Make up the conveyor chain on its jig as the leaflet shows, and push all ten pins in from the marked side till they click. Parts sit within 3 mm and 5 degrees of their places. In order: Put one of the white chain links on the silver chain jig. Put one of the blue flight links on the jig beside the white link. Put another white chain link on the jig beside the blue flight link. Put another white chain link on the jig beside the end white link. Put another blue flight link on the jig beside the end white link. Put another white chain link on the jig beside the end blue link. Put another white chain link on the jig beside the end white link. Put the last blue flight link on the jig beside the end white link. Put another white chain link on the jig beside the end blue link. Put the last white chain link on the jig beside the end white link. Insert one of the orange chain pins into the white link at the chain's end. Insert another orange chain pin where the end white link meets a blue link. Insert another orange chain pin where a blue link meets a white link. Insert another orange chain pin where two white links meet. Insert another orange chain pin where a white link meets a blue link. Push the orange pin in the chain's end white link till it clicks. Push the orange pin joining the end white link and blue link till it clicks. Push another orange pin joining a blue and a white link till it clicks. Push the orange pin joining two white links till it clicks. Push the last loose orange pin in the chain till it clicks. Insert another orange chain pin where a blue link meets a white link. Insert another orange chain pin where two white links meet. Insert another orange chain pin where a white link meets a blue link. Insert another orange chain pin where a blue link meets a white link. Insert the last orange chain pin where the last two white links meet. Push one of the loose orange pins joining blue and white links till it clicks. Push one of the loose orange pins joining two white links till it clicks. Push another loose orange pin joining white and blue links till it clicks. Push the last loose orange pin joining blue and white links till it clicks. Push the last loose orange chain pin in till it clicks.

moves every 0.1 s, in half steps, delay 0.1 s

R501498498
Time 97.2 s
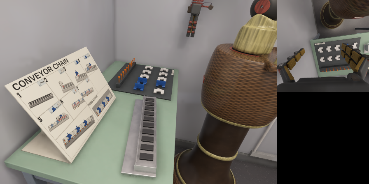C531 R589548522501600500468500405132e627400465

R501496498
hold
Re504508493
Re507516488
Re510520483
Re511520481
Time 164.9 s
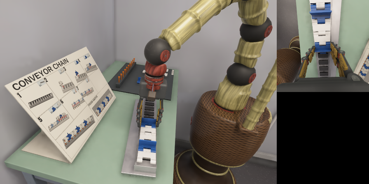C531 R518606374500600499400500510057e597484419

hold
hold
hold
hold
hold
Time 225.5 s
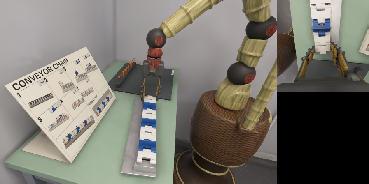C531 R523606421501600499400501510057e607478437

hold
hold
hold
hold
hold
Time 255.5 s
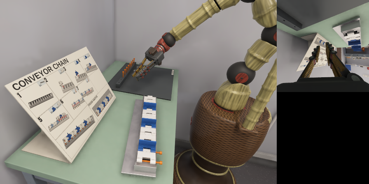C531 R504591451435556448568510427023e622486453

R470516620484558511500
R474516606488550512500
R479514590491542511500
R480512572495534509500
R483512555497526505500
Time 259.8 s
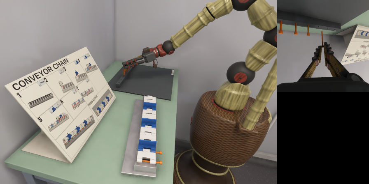C531 R489591483410541485518502402008e619494456

R542466402513458487500
R550464385518450485500
R552466378521442485500
R555470377524438484500
R555472377526436483500
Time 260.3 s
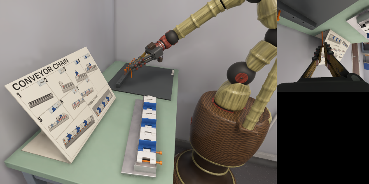C531 R502582453430557456560513421008e628483449

R557476378532434486500
R557482378535430488500
R558488376537428489500e490476489
R557494378540428491500
R557500378543426498500
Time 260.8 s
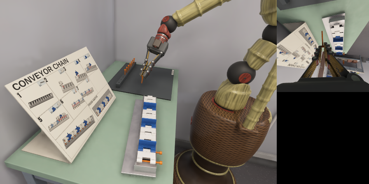C531 R514579425463576447592522468008e631478446

R559510379544426501500
R559516379545426503500
R558518381547424507500
R555524381546424513500
R552526382545426518500
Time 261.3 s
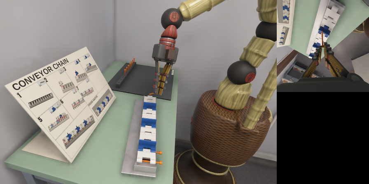C531 R529584390490596473585522548008e627476439

R553534385543428521500
R552538386541428525500
R549538394534434525500
R544536403530442525500
R537532419523450523500
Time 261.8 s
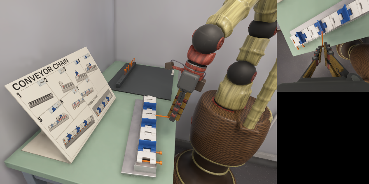C531 R540593364479598499542510590008e624477429

R529530431517458522500
R519532449513468517500
R511536462509478512500
R497538477505486508500
R492536490501492505500
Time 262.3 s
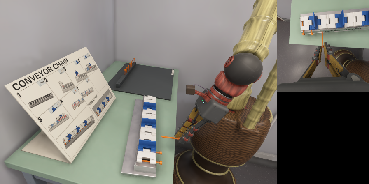C531 R545602349464593504512500599008e622481419

R491526499
R496512502
R501502503
hold
R502498501
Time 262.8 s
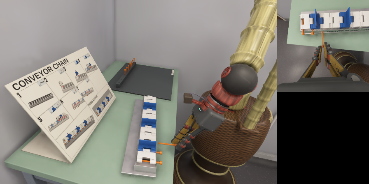C531 R543608348462592504510500600008e620483415

hold
hold
hold
R502496504
hold
R502496504
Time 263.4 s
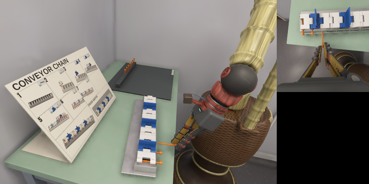C531 R543608348462592504510500600008e620484415

hold
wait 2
R500496500501500498500
R496496500
R494496499
hold
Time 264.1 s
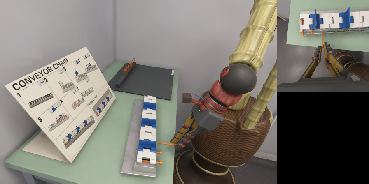C531 R542608348463593504510499599008e619484415

hold
hold
R502498501498500499500
R498498499
R496498500
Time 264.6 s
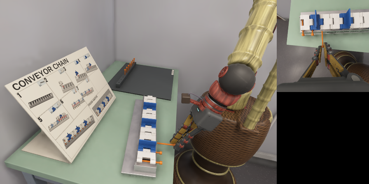C531 R542608348463593504510500600008e619484415

R495496501
R493496503
R492496502
R492498502
R492498502
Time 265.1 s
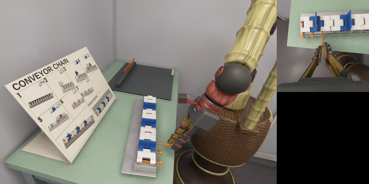C531 R539608348464593504510500599008e617484414

R489496503
R489496503
R489496503
R492496502
R492496502
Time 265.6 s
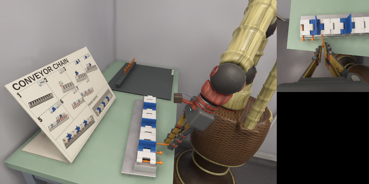C531 R536608348464593504510500599008e616484413

R492496502
R490496501
R490496501
R491496504
R491496504
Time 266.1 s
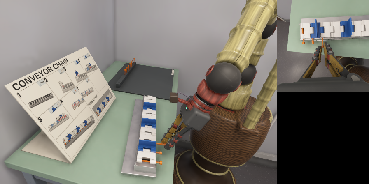C531 R533608349464593504510500599008e614485413

R492498502
R492498502
R493496503
R493496503
R496496502499500502514
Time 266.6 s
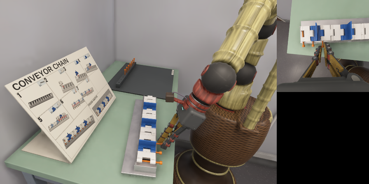C531 R531608349464593504510500600008e613485412

hold
hold
hold
hold
hold
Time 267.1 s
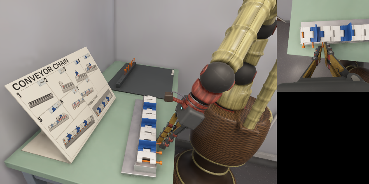C531 R530608349463593503510500599012e613485413

hold
hold
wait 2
R504488500
R509480501
R515464502500502500500
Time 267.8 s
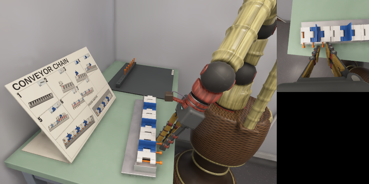C531 R530607349463593503510500600022e613485413

R517456506499504497500
R512454519495510492500
R504464540491520488500
R490472567485530482500
R484476586478542478500
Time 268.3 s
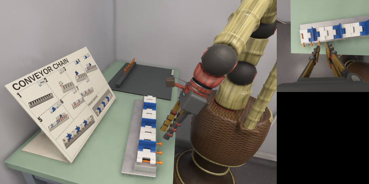C531 R532598354469595503520504598022e617481418

R478476606470554473500
R479476620465562470500
R475474627461566472500
R474476629460568474500
R472478628456570476500
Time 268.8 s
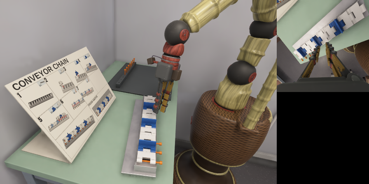C531 R526593383490598482568520571022e618477433

R471482627456572480500
R470486629455574485500
R470490629455574489500
R467492629455576494500
R467496629457576498500
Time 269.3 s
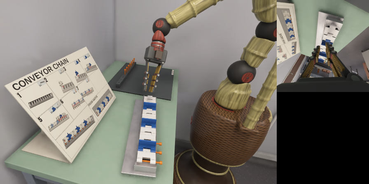C531 R518589417482585451597524505022e620477444

R470498629460574501500
R470500629460572504500
R467502629463570508500
R467508629466570510500
R467512629471568513500
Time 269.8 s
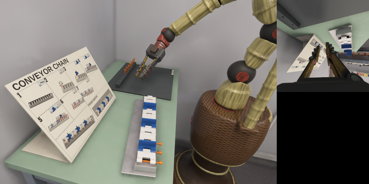C531 R509590450445563446577514438022e621481452

R468514628476566513500
R470516624477562514500
R474518617482556515500
R477518605487548513500
R479514590491542511500
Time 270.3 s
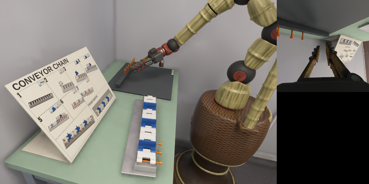C531 R500594485414544475529503404022e619489460

R481512570495534509500
R484512554496526507500
R484514535498518503500
R481520519499510502500
R483516506502506501500
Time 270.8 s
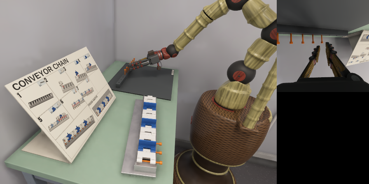C531 R496598499408539491509499400022e616494463

R489512498502502501500
hold
hold
hold
R501498498
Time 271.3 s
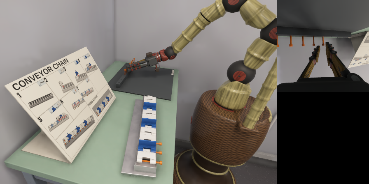C531 R494601499408538493508500400022e614496464

hold
hold
hold
R502498497
hold
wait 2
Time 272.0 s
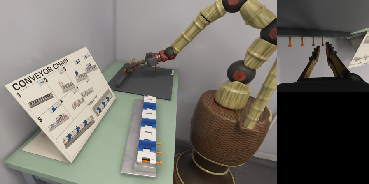C531 R494601499408538493508500400022e614496463

R497498501
R493498500
R487502499
R482504499500500500478
R485504498
R488502500
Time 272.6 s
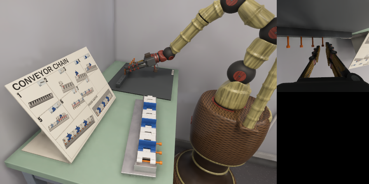C531 R491602498408538493508500400022e612497464

hold
hold
hold
hold
hold
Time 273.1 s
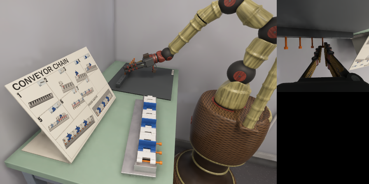C531 R489603498408538493508500400009e610498465

hold
hold
R503488499
R503476499
R503462499
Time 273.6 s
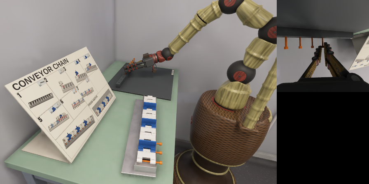C531 R489602498408538493508500400008e611497464

R504454498
R505454491500496500500
R508458484501492498500
R516470465503486495500
R523474446505478491500
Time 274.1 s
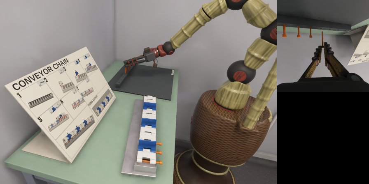C531 R490592496409539490511501401008e617491460

R533470422509468489500
R542468402514458485500
R548466384517450482500
R552464378520444482500
R554468374525438482500
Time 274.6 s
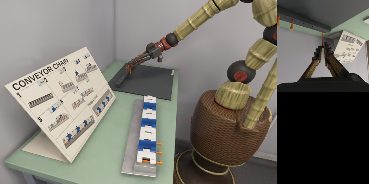C531 R498585476419550470538508408008e624484454

R556472375529436482500
R556476375531434484500
R556482375535432484500
R555488377538430488500
R555494377540428491500
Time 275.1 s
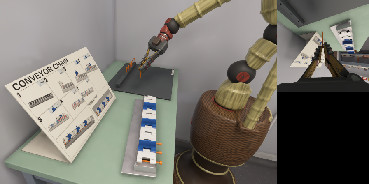C531 R512579444450571451581520445008e631477447

R557502378544426493500
R557508378546424497500
R556512380546424502500
R556516380545424506500
R558524381545424511500
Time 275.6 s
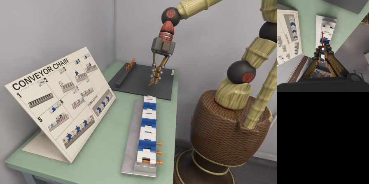C531 R525581413482591464596524515008e633474444

R555530381545422515500
R552536382543422518500
R548540384539426521500
R546540392535432523500
R542536402528438524500
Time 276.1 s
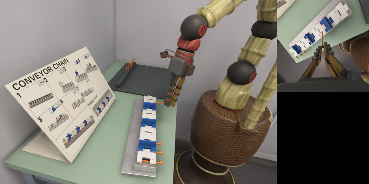C531 R538590382484598494560515579008e628475436

R539534416523448521500
R531532432516456519500
R519534449512466514500
R508536463509476512500
R497538477505486508500
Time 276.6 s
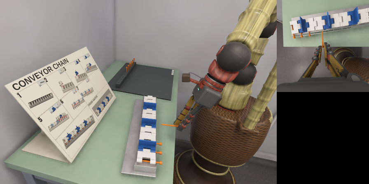C531 R546599360466594504517502598008e626478426

R493536489502492504500
R492524498
R495514501499498502500
R498504503
hold
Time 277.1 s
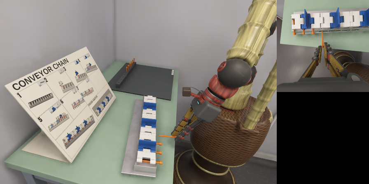C531 R544608357462593504510500600008e622481421

hold
hold
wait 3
R502496504
hold
R503496502
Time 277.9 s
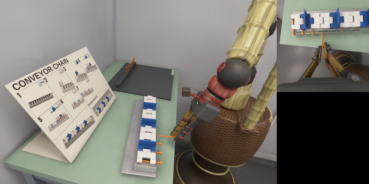C531 R544608357462592504510500600008e622481421

hold
hold
R496496502e498514499
R492498502
R493498503
R496494500
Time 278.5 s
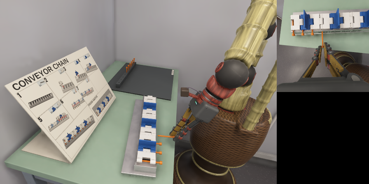C531 R543608358462592504510500600008e623483421

hold
hold
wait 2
R501498503
R498498503
R495498504
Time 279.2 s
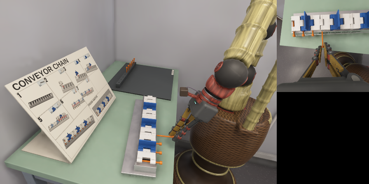C531 R542608357462592504510500600008e622482421

R493496503
R492496502
R490496501
R490498501
R489498503
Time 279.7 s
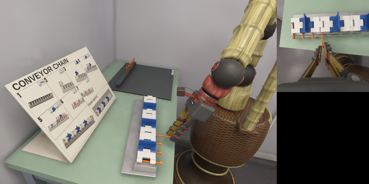C531 R540608358462592504510500600008e621483421

R491496504
R492496502
R492496502
R492498502
R489498503
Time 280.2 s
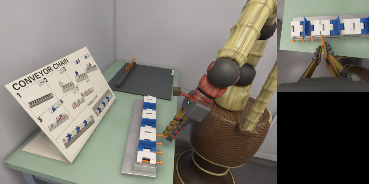C531 R537608358462592504510500600008e619483420

R489496503
R489496503
R492496502
R492496502
R492496502
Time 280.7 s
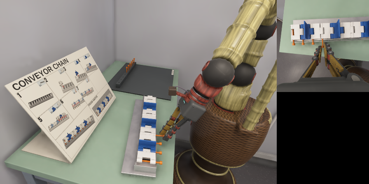C531 R534608358462592504510500600008e618483419

R492496502
R493496503
R495496501
R495496501500500500515
R497496501500500500514
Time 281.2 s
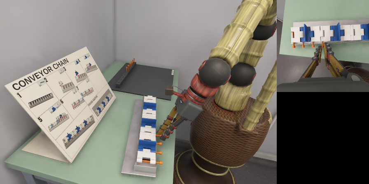C531 R531608359462592504510500600008e617484419

hold
hold
hold
hold
hold
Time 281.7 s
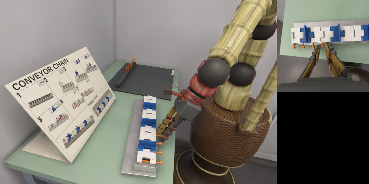C531 R531608359462593504510500600023e616484418

hold
R505490503
R508480502
R515464502500502500500
R517456506498504499500
R513456522494510494500
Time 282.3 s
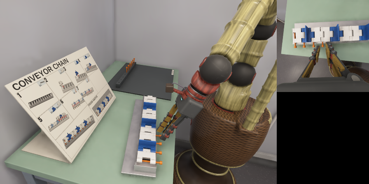C531 R532605359462592504510500599022e618483420

R504464540490520489500
R491472565484532484500
R485478584478544478500
R479476604470556473500
R477476619464564471500
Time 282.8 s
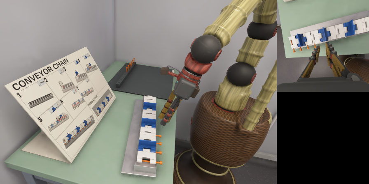C531 R531597371473596500532509594022e621479429

R475476627459570475500
R472476628458574477500
R472478625456576480500
R473482623455574485500
R474486625455574489500
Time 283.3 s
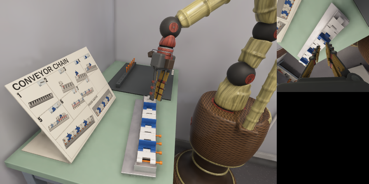C531 R524591403488596474583525550022e624477440

R473488626454576491500
R471490630454576496500
R469494630456576499500
R470496629457574505500
R470500629461572507500
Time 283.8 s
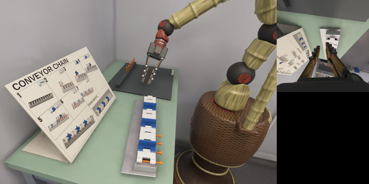C531 R516589436467580450594524476022e625478448

R470506629463570511500
R467510629467570513500
R469514630470568515500
R470514631472564516500
R472516628476560516500
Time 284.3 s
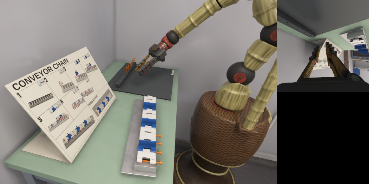C531 R508591469430558458559513420022e623483455

R473516619482556515500
R476516602487548513500
R483514587490540513500
R485512568494532510500
R484510554496526507500
